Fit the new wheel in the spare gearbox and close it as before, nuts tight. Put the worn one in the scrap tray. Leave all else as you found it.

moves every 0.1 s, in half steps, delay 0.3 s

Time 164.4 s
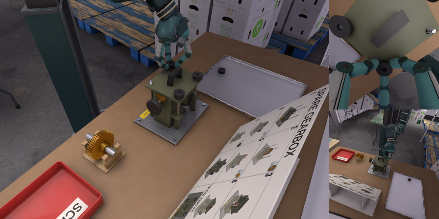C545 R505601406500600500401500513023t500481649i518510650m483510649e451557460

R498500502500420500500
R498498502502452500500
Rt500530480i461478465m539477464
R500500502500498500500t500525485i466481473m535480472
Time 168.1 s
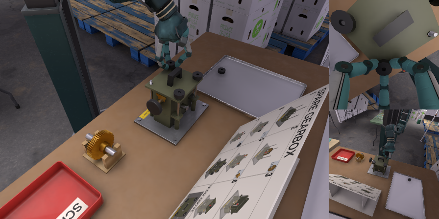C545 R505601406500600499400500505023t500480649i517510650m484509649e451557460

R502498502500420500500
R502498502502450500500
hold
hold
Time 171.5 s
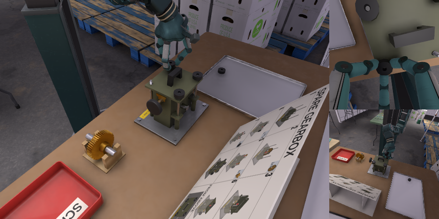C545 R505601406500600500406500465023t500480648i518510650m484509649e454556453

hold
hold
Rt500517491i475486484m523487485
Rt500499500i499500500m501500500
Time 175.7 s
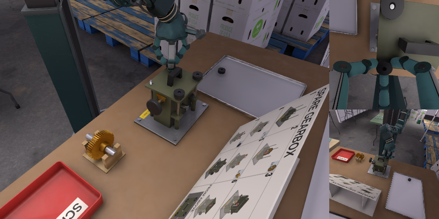C545 R505601406499600500408500462028t500477649i520512651m482510650e454556454

R498502500498602500500
R500500498498594498500t500503498
R500500498498558498500i498499499m502499499
Rt500504498m503498499
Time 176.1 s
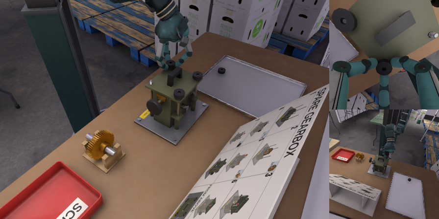C545 R505601406499600501407499537028t500477649i520512651m482510650e449558463

R498500500500502500500
hold
R500500502t500500501i494497498m506497498
Rt500515495i476486486m524486486
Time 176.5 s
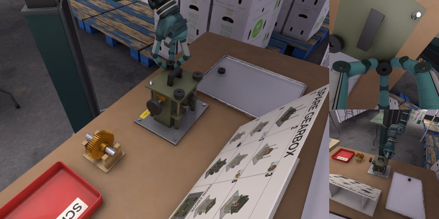C545 R505601406501600500420501559028t500478648i520511650m481511650e448558465

Rt500529484i461478468m538478468
R500500500t500531480i460477464m539477464
R500500502500494500500t500525485i466480473m534480472
R500500502500464502500t500521488i471483479m531482477
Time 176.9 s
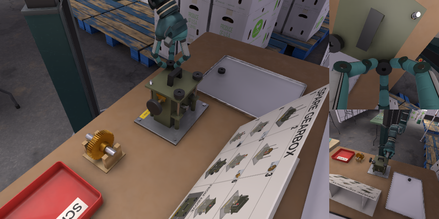C545 R505601406500600500419501559024t500479649i518510650m483510650e448558465

R500500502502432502500
R500500502502418500500t500524486i467481474m535480472
R498500502500414498500t500523487i468482476m533481475
R498500502500414500500t500526484i465480471m536479469
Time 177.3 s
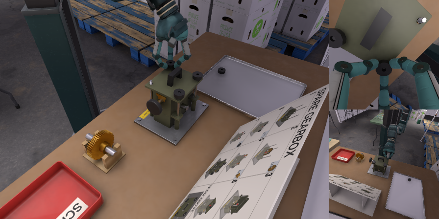C545 R505601405499600500407499536024t500479649i517510650m483510650e449558463

R500500502500414500500t500530481i462478466m539477464
R498500502502414500500t500531479i460477463m541476461
R498500502502420500500
R498500502500452500500
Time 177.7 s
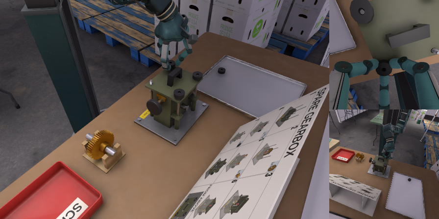C545 R505601405500600500404500472023t500480649i517510650m483510650e453557455

hold
R498500502500498502500t500527483i463479469m538477467
Rt500530479i460477463m541476461
Rt500524486i468481475m533480474
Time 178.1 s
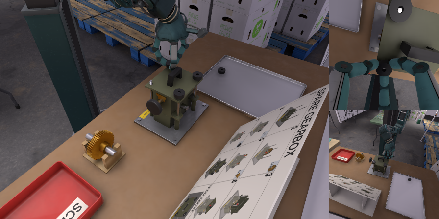C545 R505601405501600500422500438023t500480648i517510650m483510650e456556450

Rt500509496i487493494m513492494
Rt500499500i500500501m500500501
R498500502t500499500i501500500m499500500
Rt500499500
Rm500500499
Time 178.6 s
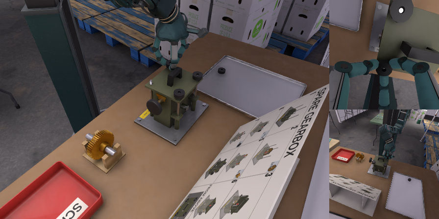C545 R505601405500600500422500437025t500479649i518510650m482510650e457555450

Ri499499499
hold
R498500500500504500500i498499499
R500502500500516500500t500501499
R500504500500534500500
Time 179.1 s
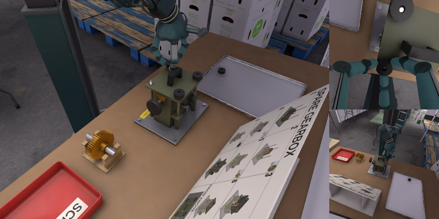C545 R505601406500600500422500438029t500477649i520512650m481511650e457555450

R498504502500564500500i497498499
R498502502500590500500
R500500502498600500500
R502500500498602500500
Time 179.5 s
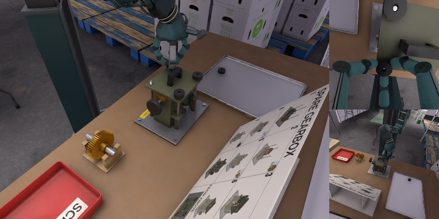C545 R505601406500600500411500454029t500477648i520512650m481511650e454556454

R500500500498602498500
R500498500498596498500
R500498500498560498500
Rt500502499
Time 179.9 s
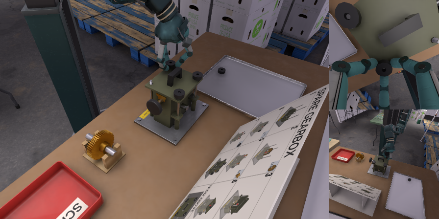C545 R505602406499600501404499527028t500477648i519511650m481511650e449558463

Ri497498499
Rt500503499
Rt500493504i503502502m498501503
Rt500499502i495497499m505497499
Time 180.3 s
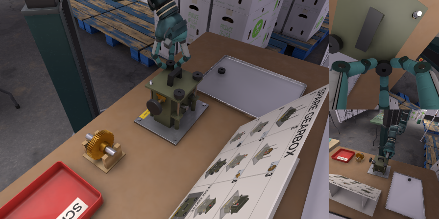C545 R505601406501600500420500560028t500476649i519511650m481511650e448558465

Rt500516493i475486485m525486485
Rt500535480i460477466m540477465
Rt500533479i459477462m540477462
Rt500527485i464479471m534480472
Rt500522488i468481476m530483477
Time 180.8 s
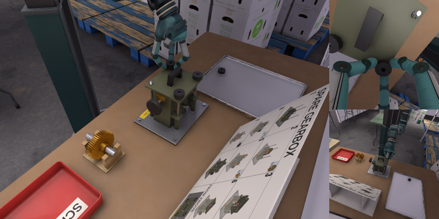C545 R505602406500600500420500559024t500478649i517510650m484509650e448558465

hold
R500498498500494500500
R500498498500464500500
R500498498500432500500t500524487i465480473m533482474
R500498498500418500500t500527484i462478467m536480469
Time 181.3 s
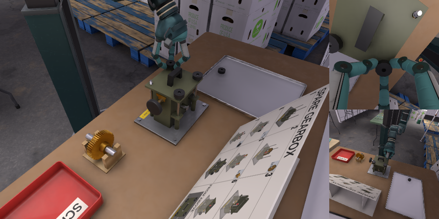C545 R505602406500600500419500559024t500478649i517510650m484509650e448558465

R500498500500414500500t500531481i459477462m539478464
R500498500500414500500t500532479i458476459m541477461
R502498500502414500500i457476459m540478461
R502498500502414500500i457476459m540478461
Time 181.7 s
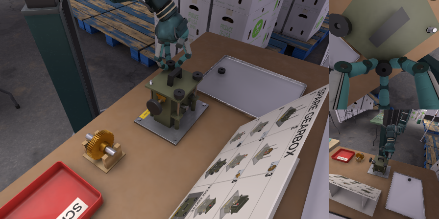C545 R505602406500600500401500513023t500478649i517510650m484509650e450557460

R502496500502418500500
R502496502502450500500
R504498502502482500500i457476459m541478462
Rt500531480i457476459m541478462
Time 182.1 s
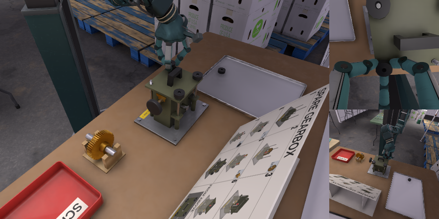C545 R505602406500600499413500450023t500479649i517510650m484509650e456556451

Ri457476459m541478461
Rt500524486i464480472m534482473
Rt500509496i486492493m513493493
Rt500499500i500500501m500500501
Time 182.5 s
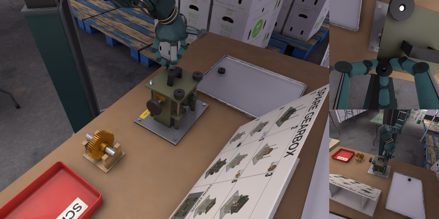C545 R505602406500600500422500437023t500479649i517510650m484509650e456555450

Rt500499500i501500500m499500500
Rt500499500i501501500m499500500
R502500502t500498500i501501499m500500499
R500500500t500494501i505503500m496502500
Rt500493502i507504501m492505501
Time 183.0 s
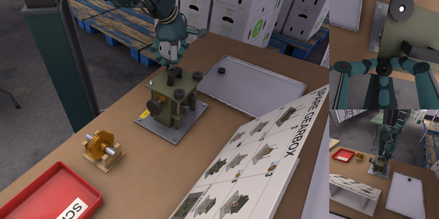C545 R505601406500600500422500437028t500477649i520511651m481511651e457555450

Ri507504501m491505501
Rt500497502i505503501m494503501
Rt500498501i505503501
Rt500498501
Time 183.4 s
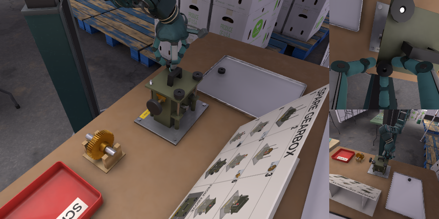C545 R505601406500600500422500437039t500471651i524514651m476514651e457555450

R502500500500504500500i504502501
R502498498500516500500i504502501
R500498498500534500500i504502501
R498500500500562500500i503502501
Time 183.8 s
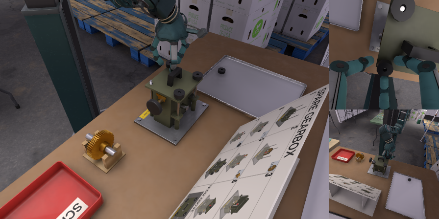C545 R505601406500600500422500438046t500468652i527515652m472516652e456556450

R498500502500588500500i499500500
R498500502500600500500
R500500504500602500500
R502500502498602500500
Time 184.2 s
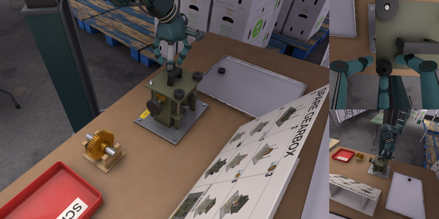C545 R505601406500600500405500470049t500468652i530518653m472516652e453557456

R502500500498594500500i499499500
R502500500498558498500
hold
R500500502500502500500
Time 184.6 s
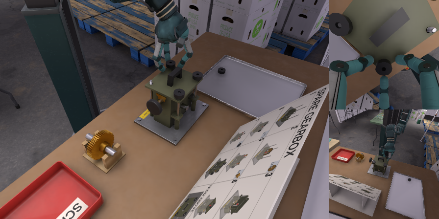C545 R505601406500600500411499545048t500468652i529517653m472516652e448558464

hold
Rt500503500i497498500m502499500
Rt500508500i492496500m507496500
R498500500t500512500i489494500m510494500
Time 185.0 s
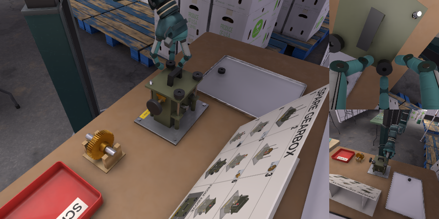C545 R505601406501600500420501559048t500468652i528516653m472516652e448558465

Rt500511500i490494500m510494500
R500500500t500510496i486492494m512493495
R500500500t500523487i471483480m527484482
Rt500528482i465480472m533481474
Rt500523488i472484481m526485483
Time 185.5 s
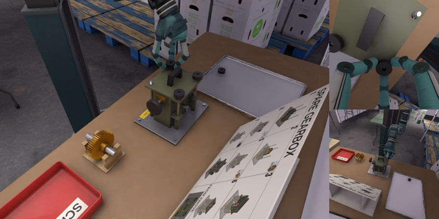C545 R505601406501600500419501559027t500478653i519511653m481511653e448558465

R500496500500498500500t500524486i471483479m527484481
R502494500500486500500t500526485i469482477m529483479
R502490500500468500500t500528483i467480474m531482476
R500490500500450500500t500532480i463478468m535479471
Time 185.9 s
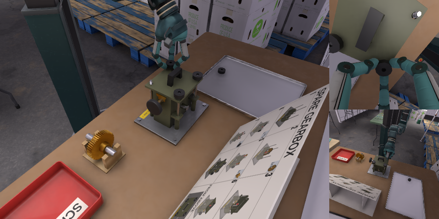C545 R505601406500600500419500559024t500479652i517510652m483510651e448558465

R500490500500436500500t500535476i460476462m538478465
R500490500500428500500t500536474i459476460m539477463
R500490500500428498500t500536475m539477464
R500490500500428498500i459476461
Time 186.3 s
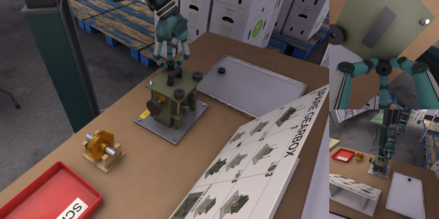C545 R505601406500600500406500534023t500479652i517510652m483510651e449558462

R502490502500428500500t500536475i459475460m539477463
R502490502500428500500
R502490502502432500500
R502490502502458500500
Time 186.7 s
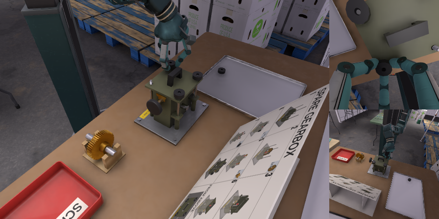C545 R505601406500600500402500479023t500480651i517510652m483510651e453557456

hold
hold
Rt500529483i466479473m532481475
Rt500510495i487492493m512493493
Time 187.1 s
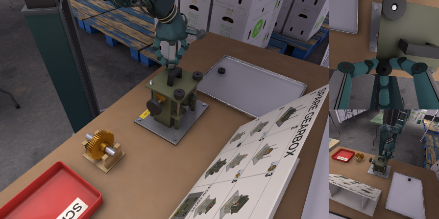C545 R505601405500600500418500443023t500480651i517510652m483510651e456556451

Rt500499500i500500501m500500501
Rt500499500i501500500m499500500
Rt500498500i501501499m499500499
Rt500498500i501501499m500500499
